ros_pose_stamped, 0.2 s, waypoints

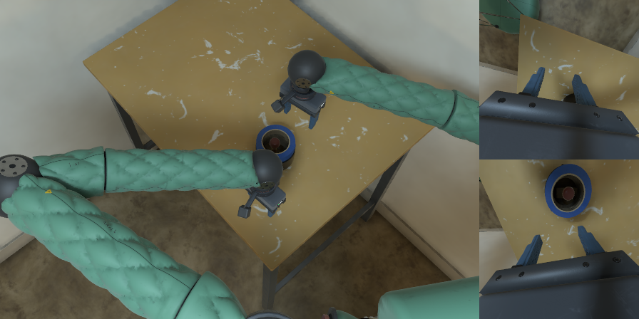R 716 186 173, 1 0 -100, 56 83 0, 70. L 477 273 122, 0 0 -100, 65 76 0, 54. Camera -6 259 1320, 45 6 -89, 7 -100 -3
right_pose: {position: {x: 0.7162, y: 0.1855, z: 0.1727}, orientation: {x: 0.294, y: 0.956, z: 0.001, w: 0.003}}
right_gripper: {position: 0.0702}
left_pose: {position: {x: 0.4766, y: 0.2734, z: 0.1218}, orientation: {x: 0.347, y: 0.938, z: 0.000, w: 0.001}}
left_gripper: {position: 0.0544}

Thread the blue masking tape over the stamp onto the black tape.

right_pose: {position: {x: 0.7167, y: 0.1839, z: 0.1724}, orientation: {x: 0.289, y: 0.957, z: 0.002, w: 0.000}}
left_pose: {position: {x: 0.4773, y: 0.2739, z: 0.1213}, orientation: {x: 0.346, y: 0.938, z: -0.001, w: 0.000}}
